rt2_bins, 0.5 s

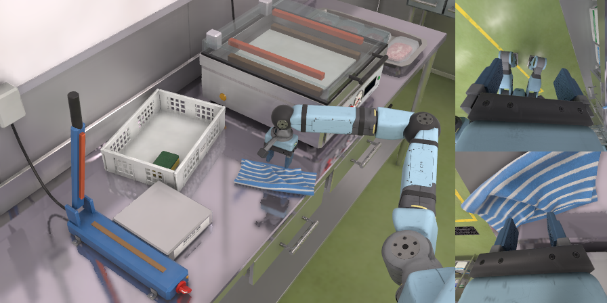R 248 -804 920, 1 0 -100, 80 -60 0, 54. L 575 -14 1031, 0 0 -100, 0 -100 0, 94. Camera 609 420 2071, -11 -74 -66, -99 15 1

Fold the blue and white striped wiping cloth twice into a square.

0 138 127 120 128 128 195 110 128 128 128 128 128 128 0
